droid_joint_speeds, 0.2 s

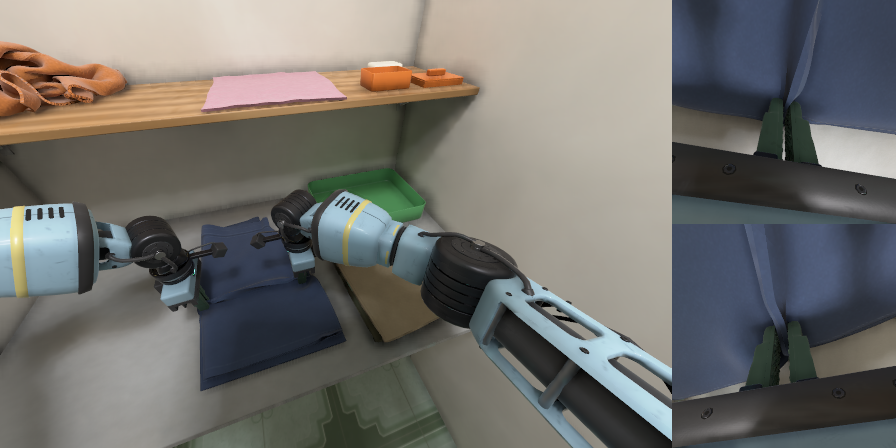R joints 99 -6 -83 52 -107 85 -49, 564 66 816, 0 4 -100, 96 28 1, 10. L joints 128 48 -127 101 -87 59 -24, 500 287 816, 2 -4 -100, -96 -28 0, 5. Torso joints 410. Base. Head -3 42. Camera 195 -5 1323, 74 -4 -67, -5 -100 0

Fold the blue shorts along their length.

[0.01, -0.02, -0.01, -0.03, 0.00, 0.02, -0.03, 0.95, 0.01, 0.01, 0.00, 0.00, 0.01, 0.01, -0.01, 1.00, 0.000, 0.000, 0.000, 0.00, 0.00, 0.00]
